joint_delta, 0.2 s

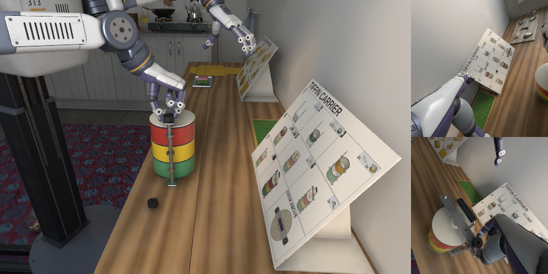R joints 88 42 -92 107 -105 51 -160, 542 -69 213, 0 0 -100, 65 76 0, 11, tips 15 28 125, 16 63 125, 6 45 69, -10 42 62, -22 40 56. L joints 109 57 -102 108 79 -60 39, 578 221 312, 0 0 -100, -96 30 0, 96, tips 15 35 108, 21 -128 108, 4 -128 109, -12 -129 106, -31 -124 85. Torso joints 739. Base. Camera 867 -586 473, -35 81 -47, 91 41 1

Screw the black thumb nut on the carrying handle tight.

R501500500501500501501505t502496500i499504500m500500499r500500500l500500500 Lt500500500m500500500r500500500l500500499
